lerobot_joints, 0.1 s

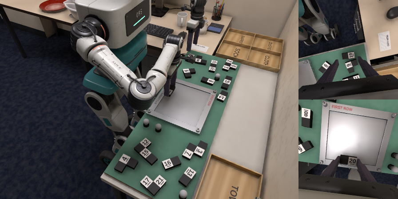R joints 73 20 -85 117 -105 96 96, 324 -30 64, 0 0 -100, -1 -100 0, 66. L joints 97 83 -101 134 -92 86 -134, 310 324 108, 0 0 -100, 10 100 0, 79. Torso joints 357. Base. Camera 586 -760 788, -32 62 -72, 89 45 -1
{"right_j1.pos": 73.0, "right_j2.pos": 20.2, "right_j3.pos": -85.3, "right_j4.pos": 117.5, "right_j5.pos": -104.6, "right_j6.pos": 96.1, "right_j7.pos": 96.2, "right_grip.pos": 52, "left_j1.pos": 97.3, "left_j2.pos": 83.1, "left_j3.pos": -101.1, "left_j4.pos": 134.5, "left_j5.pos": -92.0, "left_j6.pos": 86.4, "left_j7.pos": -134.2, "left_grip.pos": 62, "t1.pos": 357.1, "forward.pos": 0.0, "left.pos": 0.0, "turn_left.pos": 0.0}

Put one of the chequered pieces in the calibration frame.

{"right_j1.pos": 72.0, "right_j2.pos": 20.2, "right_j3.pos": -86.3, "right_j4.pos": 117.1, "right_j5.pos": -106.2, "right_j6.pos": 95.0, "right_j7.pos": 96.0, "right_grip.pos": 48, "left_j1.pos": 97.3, "left_j2.pos": 83.1, "left_j3.pos": -101.1, "left_j4.pos": 134.5, "left_j5.pos": -91.9, "left_j6.pos": 86.4, "left_j7.pos": -134.2, "left_grip.pos": 62, "t1.pos": 357.0, "forward.pos": -0.1, "left.pos": 0.0, "turn_left.pos": 0.0}
